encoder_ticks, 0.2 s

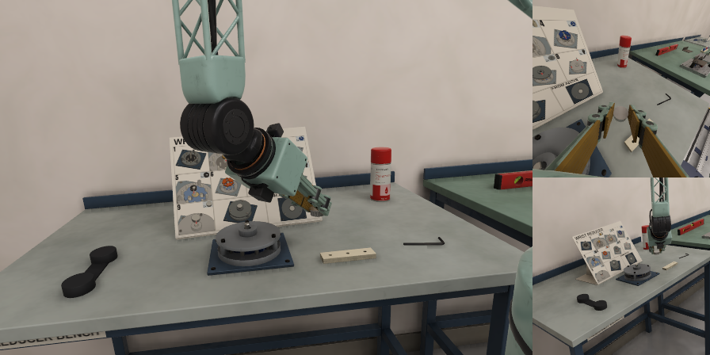R joints 33 40 138 -76 52 -2, 266 -468 119, -57 -55 -61, -70 72 1, 35. Torso joints 153. Base. Camera 428 221 367, -8 -97 -25, -99 9 -6
2428,2509,3619,1181,2645,2021,35,153,0,0,2048

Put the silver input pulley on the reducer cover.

2390,2496,3611,1123,2642,2001,0,153,0,0,2048
